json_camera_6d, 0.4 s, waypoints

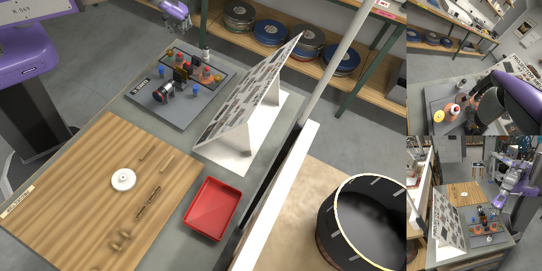R -90 -372 1040, -7 56 83, 100 -2 9, 21, tips 16 28 121, 24 65 122, 6 64 122, -9 31 78, -18 32 70. Base. Camera 842, 6 -56 -83
{"arm": {"position": [-0.090, -0.372, 1.040], "rotation": [-0.068, -0.830, 0.553, 0.995, -0.020, 0.093], "gripper": 0.021, "thumb": [0.016, 0.028, 0.121], "index": [0.024, 0.065, 0.122], "middle": [0.006, 0.064, 0.122], "ring": [-0.009, 0.031, 0.078], "little": [-0.018, 0.032, 0.070]}, "base": [0.000, 0.000, 0.000]}

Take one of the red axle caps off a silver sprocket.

{"arm": {"position": [-0.090, -0.325, 1.094], "rotation": [-0.172, -0.824, 0.539, 0.983, -0.109, 0.146], "gripper": 0.026, "thumb": [0.015, 0.027, 0.121], "index": [0.023, 0.068, 0.123], "middle": [0.006, 0.068, 0.123], "ring": [-0.009, 0.031, 0.078], "little": [-0.018, 0.032, 0.071]}, "base": [0.000, 0.000, 0.000]}
